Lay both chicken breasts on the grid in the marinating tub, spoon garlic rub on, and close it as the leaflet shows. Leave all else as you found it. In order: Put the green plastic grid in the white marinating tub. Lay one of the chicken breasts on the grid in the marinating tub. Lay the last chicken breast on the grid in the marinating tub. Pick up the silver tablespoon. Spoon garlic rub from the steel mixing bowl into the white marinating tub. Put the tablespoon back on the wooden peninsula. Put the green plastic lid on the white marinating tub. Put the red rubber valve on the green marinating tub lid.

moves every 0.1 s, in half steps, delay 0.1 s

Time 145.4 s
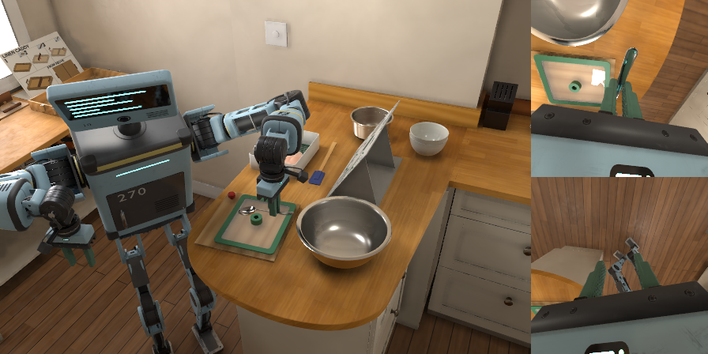C537 R369736472500600500401500511046e292680475 L503721507500600499454500411010e519679580

hold
hold
B499501501
B493504505
B483511513
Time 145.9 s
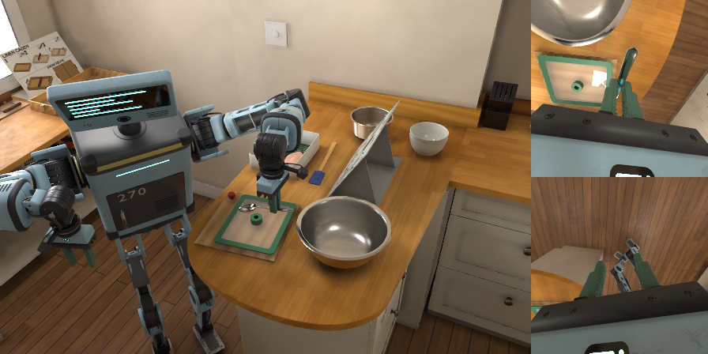C537 R369736472500600500401500511046e292680475 L504721508500600500454500411010e519678582

B472518523
B462524530
B455528535
L499498504 B452530538
B452529538
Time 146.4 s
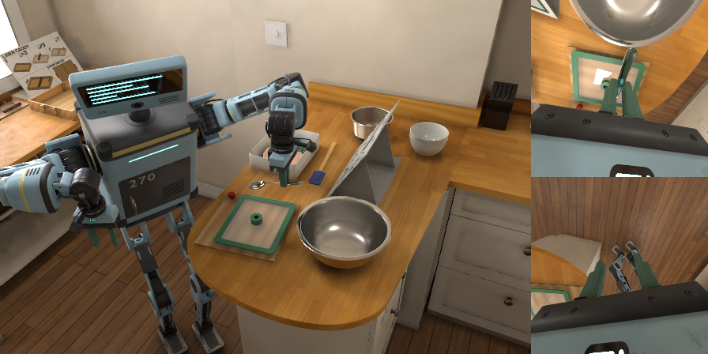C537 R382736494500600500400500501046e303680487 L512721543500600500464500407010e520678613

B456527535
B463522529
B473517521
B485510513
B496504505
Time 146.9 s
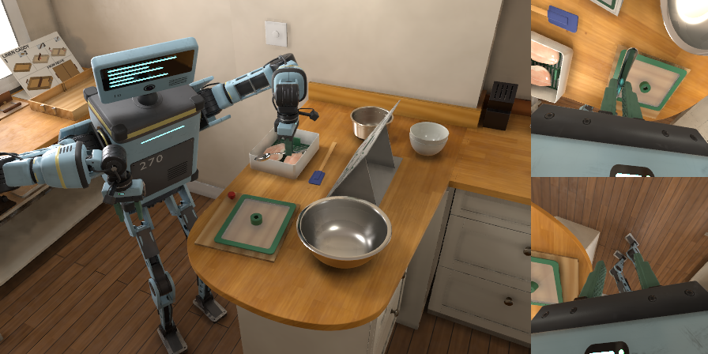C537 R392736519500600500401500490046e316680504 L516721582500600499474499403010e516678655

B501503503
B502509505
B502516510
B501521513
B501526517
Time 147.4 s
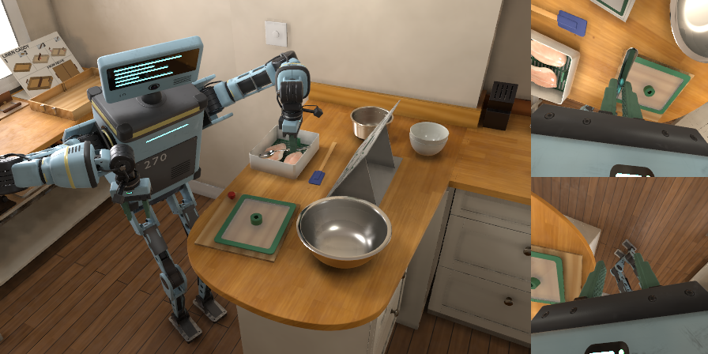C537 R399736521500600500401500487046e322680505 L521721587500600500477500403010e519678662

B502530519
B502532521
B502534522
B503535523
B503536523
